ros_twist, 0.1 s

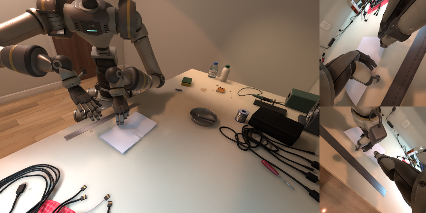R 556 11 805, -7 -8 -99, 66 75 -11, 25, tips 46 87 62, 22 120 82, 4 129 85, -14 122 82, -34 103 71. L 562 141 755, -12 -4 -99, -94 -32 13, 23, tips 13 -22 104, 20 -58 106, 5 -57 106, -8 -34 56, -18 -33 50. Camera 1106 242 1202, -82 13 -56, 10 99 7

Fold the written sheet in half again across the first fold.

right_twist: {linear: {x: 0.000, y: 0.000, z: 0.000}, angular: {x: 0.00, y: 0.00, z: 0.00}}
right_gripper: {position: 0.025}
right_thumb: {thumb_x: 0.000, thumb_y: 0.000, thumb_z: 0.000}
right_index: {index_x: 0.000, index_y: 0.000, index_z: 0.000}
right_middle: {middle_x: 0.000, middle_y: 0.000, middle_z: 0.000}
right_ring: {ring_x: 0.000, ring_y: 0.000, ring_z: 0.000}
right_little: {little_x: 0.000, little_y: 0.000, little_z: 0.000}
left_twist: {linear: {x: 0.003, y: -0.005, z: 0.040}, angular: {x: 0.00, y: 0.00, z: 0.00}}
left_gripper: {position: 0.023}
left_thumb: {thumb_x: 0.000, thumb_y: 0.000, thumb_z: 0.000}
left_index: {index_x: 0.000, index_y: 0.000, index_z: 0.000}
left_middle: {middle_x: 0.000, middle_y: 0.000, middle_z: 0.000}
left_ring: {ring_x: 0.000, ring_y: 0.000, ring_z: 0.000}
left_little: {little_x: 0.000, little_y: 0.000, little_z: 0.000}
